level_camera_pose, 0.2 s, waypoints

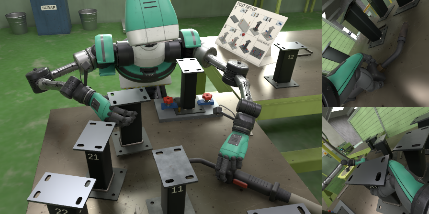R -102 552 818, 89 37 27, 28 1 -96, 44, tips 7 17 124, 19 75 125, 3 76 125, -12 76 121, -28 76 109. L 214 699 668, 1 98 -19, 60 15 79, 52, tips 17 -13 124, 23 -81 125, 6 -80 125, -10 -41 57, -21 -40 52. Base. Camera 722, 0 55 83, 100 0 0
R474638455589537527528501404044t500500500i500500500m500500500r500500500l500500500 L554675417501598481560515579052t500500500i500500500m500500500r500500500l500500500 B500500500

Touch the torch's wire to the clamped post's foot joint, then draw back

R474636455589538526528501404029t511540488i501478494m501488497r500495499l501497500 L556671427498598481573515567038t500461489i499521496m500519495r499499499l500500499
